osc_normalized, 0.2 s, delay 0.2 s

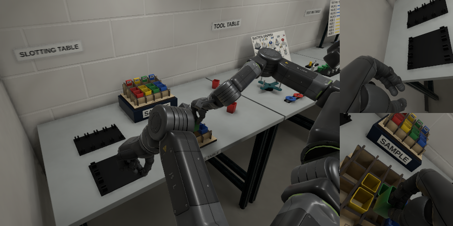R 492 45 128, 12 -4 -99, 95 -27 12, 0, tips 15 40 124, 24 53 125, 7 54 125, -10 43 56, -22 42 51. L 411 427 202, 0 0 -100, -98 -21 0, 10, tips 15 -34 125, 24 -59 125, 6 -59 126, -10 -40 66, -21 -39 60. Base. Camera 79 675 634, 57 -63 -53, -75 -66 -1

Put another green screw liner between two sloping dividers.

[0.000, -0.002, -0.066, -0.014, 0.011, -0.010, 1.00, 0.000, 0.000, 0.000, 0.000, 0.000, 0.000, 0.000, 0.000, 0.000, 0.000, 0.000, 0.000, 0.000, 0.000, 0.000, 0.000, 0.000, 0.000, 0.000, 0.000, 0.000, 0.81, 0.000, 0.000, 0.000, 0.000, 0.000, 0.000, 0.000, 0.000, 0.000, 0.000, 0.000, 0.000, 0.000, 0.000, 0.000, 0.000, 0.000, 0.000]
